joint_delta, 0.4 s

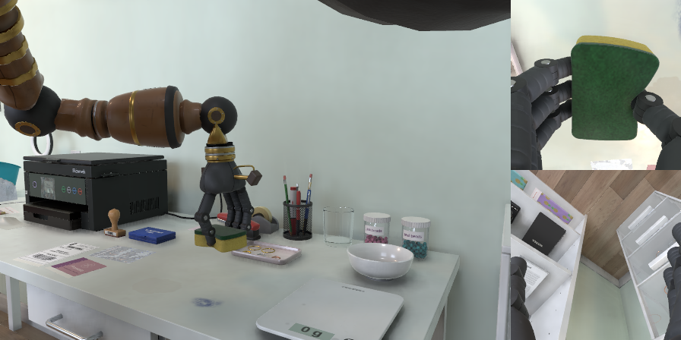R joints 53 0 61 0 -114 -90, 699 -235 245, 0 0 -100, 0 100 0, 126, tips 0 -75 145, 23 74 147, 0 74 147, -23 74 147. L joints -8 52 105 50 -89 47, 422 476 92, 5 1 -100, -81 -58 -4, 42, tips 0 36 145, 23 -23 147, 0 -23 147, -23 -23 147. Torso joints 797. Camera 321 -302 298, 21 97 -10, 98 -21 0

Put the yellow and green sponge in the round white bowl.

R503500494500503500500 L697329378334402396485t500493500i500503500m500504499r500503499
